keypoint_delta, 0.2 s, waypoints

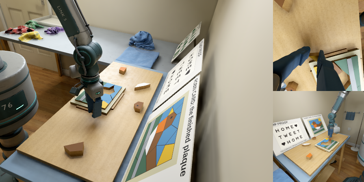R -137 497 542, 0 100 0, -60 0 80, 26. Camera 554, 5 58 81, 100 -9 0

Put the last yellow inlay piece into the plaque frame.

R500486500498501505503500497
